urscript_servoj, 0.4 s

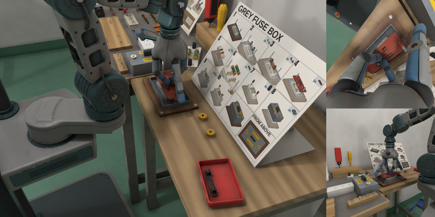R joints 29 -38 -16 131 0 66 19, 437 -46 61, -1 0 -100, 98 -18 0, 0, tips 0 -8 157, 109 0 150, 0 10 157, -109 0 150. Torso joints 455. Base. Camera 29 -737 633, 37 66 -65, 87 -49 0
servoj([0.5133, -0.6697, -0.2860, 2.2843, 0.0038, 1.1485, 0.3373])
rq_move(255)
set_thumb([0.000, -0.008, 0.157])
set_index([0.109, 0.000, 0.150])
set_middle([0.000, 0.010, 0.157])
set_ring([-0.109, 0.000, 0.150])
set_torso([0.455])
set_base([0.000, 0.000, 0.0000])

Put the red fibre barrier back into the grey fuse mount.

servoj([0.5124, -0.6685, -0.2800, 2.3000, 0.0037, 1.1253, 0.3372])
set_thumb([0.000, -0.001, 0.154])
set_middle([0.000, -0.004, 0.149])
set_base([0.000, 0.000, -0.0003])
